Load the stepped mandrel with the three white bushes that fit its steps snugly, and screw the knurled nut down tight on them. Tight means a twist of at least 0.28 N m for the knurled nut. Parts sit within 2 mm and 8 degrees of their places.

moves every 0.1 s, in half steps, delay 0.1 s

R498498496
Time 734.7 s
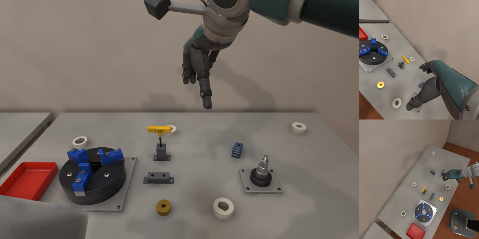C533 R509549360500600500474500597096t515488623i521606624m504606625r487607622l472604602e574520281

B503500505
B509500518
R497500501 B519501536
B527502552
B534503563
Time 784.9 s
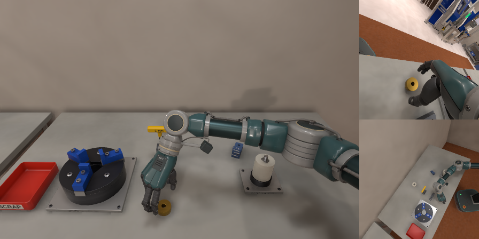C533 R486634359500600501443501418078t515500624i524593625m506593625r490540566l478539559e575586358

hold
R498514496t500504500i500497500m500497500e497500498
R498530496t500510500i500491500m500491500
R498536496t500513500i500488500m500488500
R500532496t500513500i500488500m500488500
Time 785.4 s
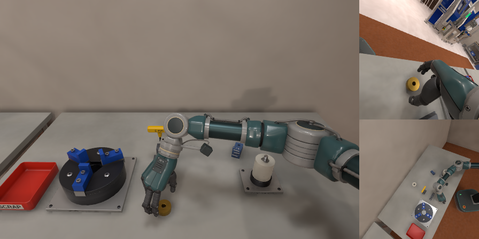C533 R486638359500600501443501418067t515506624i524587625m506588625r490540566l478539559e575587358

R500522496499500502500t500512500i500488500m500488500
R501512498t500510500i500488500m500488500
R501506498t500509500i500488500m500488500
Rt500505500i499500500m501500500
Rt501504499i499499499m500499499
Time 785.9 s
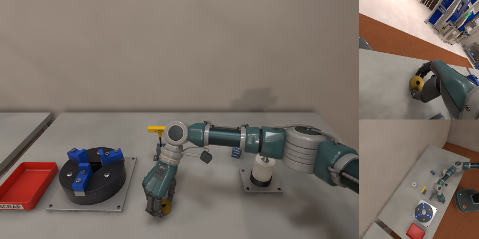C533 R486642358499600500443499418039t515518625i524572626m506572626r490540566l478539559e575589357

Rt501512498i499497499m500496498r500500497l501500498
R499500497t502516496i499492498m499492497
Rr500500497l501501497
Rt502516497i499490499m500490498r500500497l501500497
Rt501516497r500500497
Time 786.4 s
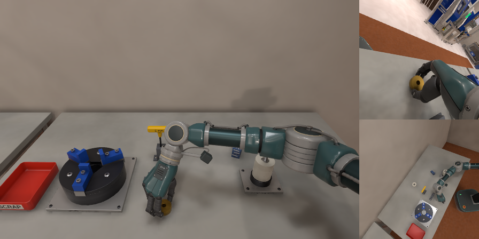C533 R486642359500600500443500418038t515520624i524573625m506573625r490540563l479539557e575589357

R501496498r500500497l500500498
R506484499501496498500i499491498r500500497l500500498
R515466503501492498500
R535452508500488500500m500492497r500501498l500501498
R562448518500484500500
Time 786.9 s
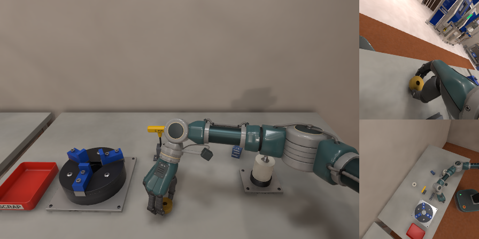C533 R488638359500600500446500416038t515520624i524572626m506572626r491540559l479539553e577587359

R591450528500478500500e562474518
R608450531500474500500t501518496r499501499l500501499e572474518
R616450534500472500500e574476514
R615446536500472500500e570478509
R612448536499474497500r500501499l500501499e566476504
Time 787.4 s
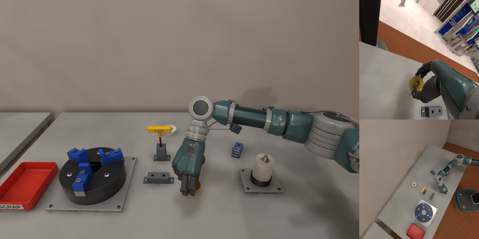C533 R514626367499600501465500406037t515520624i524572626m506572625r490541557l478541552e596581362

R609450534499474497500e561476501
R609452534498472499500e558476499
R613452535498472499500e560478496
R616452534499472497500e561460494
R613454532501474498500
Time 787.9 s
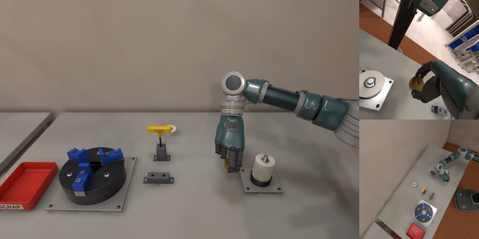C533 R540614376499600500486500401037t515520624i524572626m506572625r490542556l478542551e610576362

R598464525501476498500
R580480520499480497500
R551500514499484497500
R526516507501488498500e509462497
R509520501e500476500
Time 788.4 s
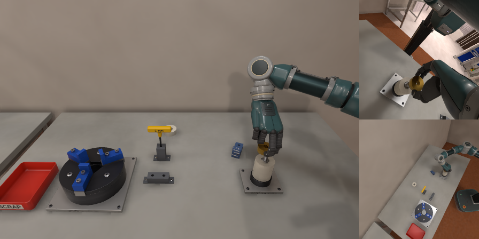C533 R564609383500600500507500400037t515520624i524572626m506572625r490542556l478542551e622566360

R503510499500498500500
hold
hold
hold
R500498496
R502502494
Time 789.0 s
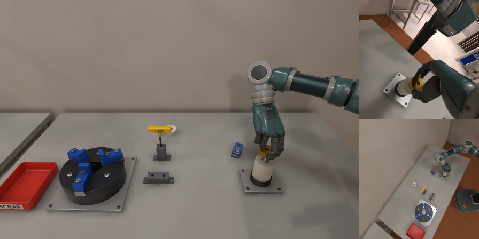C533 R565611383500600500509500400037t515520624i524572626m506572625r490542556l478542551e623565359

R502506494
R502508494
R500508496
R499508497
R499508497
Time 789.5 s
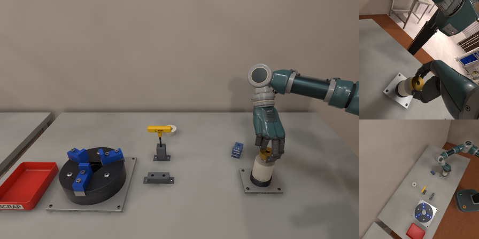C533 R565613382500600500509500400037t515520624i524571625m506572625r490542556l478542551e623566359

R499510497
R499510497
R499508497
R500508496t502517497r500501499
hold
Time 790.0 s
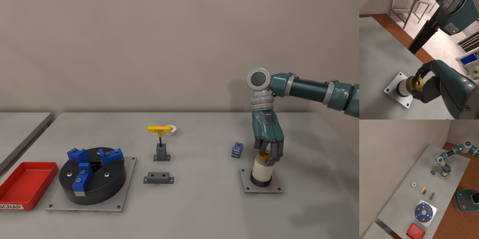C533 R565616383500600500509500400037t514519624i524571625m506572625r490542556l478542551e623567359

R499496497
hold
R499498497
hold
hold
hold
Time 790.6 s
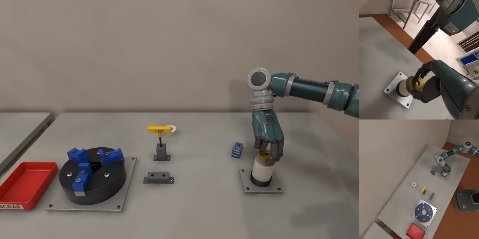C533 R565616383500600500509500400038t515519624i524571625m506572625r490543556l478542551e623567359

R500498496500532500500
R499498497500566500500
R499498497502592501500
R499498497502606501500e579500465
R501496498500614500500
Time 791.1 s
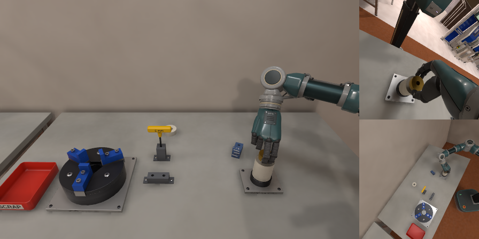C533 R565616383500600501451501413038t514519624i524571625m506572625r490543556l478542551e636568355

R501496498500610500500t503518496m499492498
R501496498501572503500
hold
hold
hold
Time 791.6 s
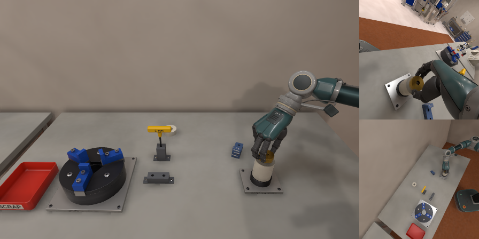C533 R565616383500600500414500449037t515520624i524572625m506573625r490543556l478542551e647568348

R513500506t502513498i499493499m500493499
R526500515501500498500t501504500i500498500m500498500
R531500518501502498500t500498500i500499500m500499500
R532502521t499494500i499497499m500497498
R523504531t499493500i499494499m500494498
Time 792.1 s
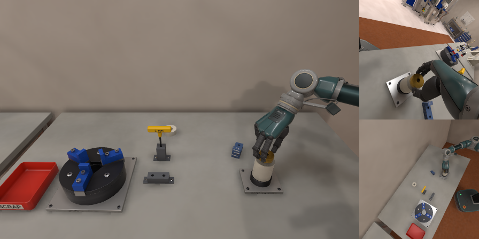C533 R568615385499600500414499448049t515521624i525585626m506585627r490543556l478542551e648568347

R512504544t499495500i498491499m500491498
R512504548t500494500i498489499m500491498r500499502l500499501
R522504540t500490500i497488500m500498498l500500503
R532502525t501486500i498488501m500511499r500499505l500499504
R538500510t500486500i501490502m500514500r500499504l501498506
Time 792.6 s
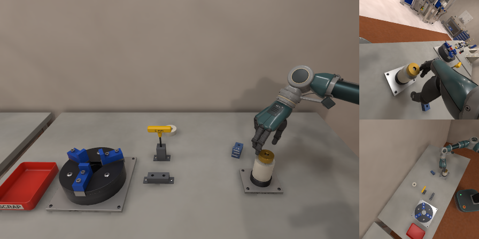C533 R571616395499600500413499450065t515509624i520594624m506583625r490542558l478542553e645569349

R540500490r500499507
R535502475t500496500i505497501l500499502
R531502463i505502500r500499504l500500502
R523502457i504505500r500500502
R514502452i502505500
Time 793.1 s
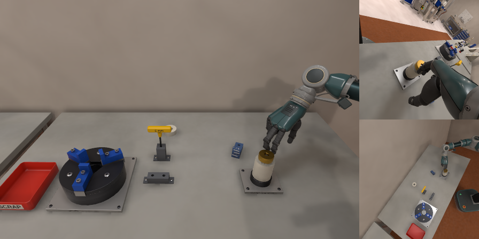C533 R580615391499600501413500451072t515500624i524588626m503586624r490540565l478540558e653569344

R502504452i500505500m502509501
R486506458m503513501l501499501
R473508468m503516501
R465508485m502519501
R458508502m501521501
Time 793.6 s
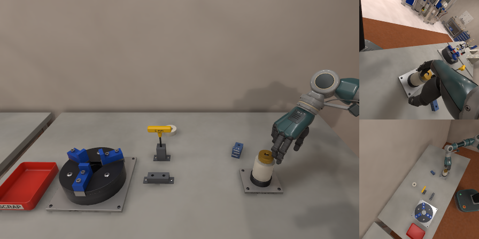C533 R580615382499600500414499449073t515500624i524593626m509583624r490540566l479539560e656569341

R458506518m499518500
R462504530i499500500
R475502536m496500500
R484498540m496493500
R498496539m497490500
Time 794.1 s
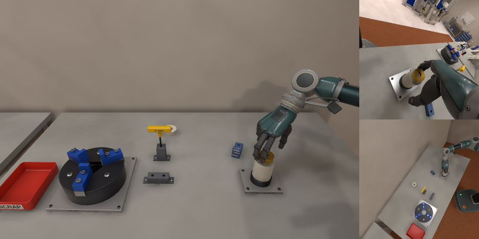C533 R569616389500600500414500448087t515500624i526602624m507603625r490540566l479539560e646570348

R511498535i496488501m499491500
R524498525i498486501m500494500
R534498510i500485502
R540498493i502486502
R538498477i504490501
